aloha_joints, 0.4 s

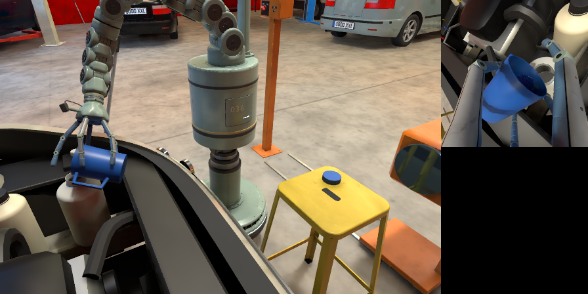R joints 96 21 0 22 77 13 45, 194 -575 792, 60 -29 -74, -65 36 -67, 116, tips 0 -46 198, 95 -31 192, 34 47 199, -52 72 194, -79 -26 194. Torso joints 107. Camera 1030 -540 1271, -77 39 -51, 46 89 -2
[1.673, 0.366, 0.001, 0.389, 1.343, 0.235, 0.786, 0.63, 0.000, -0.046, 0.198, 0.095, -0.031, 0.192, 0.034, 0.047, 0.199, -0.052, 0.072, 0.194, -0.079, -0.026, 0.194, 0.107]

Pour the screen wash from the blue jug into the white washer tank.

[1.719, 0.378, -0.031, 0.368, 1.287, 0.255, 0.914, 0.55, 0.000, -0.022, 0.194, 0.095, -0.031, 0.192, 0.023, 0.031, 0.198, -0.041, 0.056, 0.197, -0.074, -0.021, 0.196, 0.107]
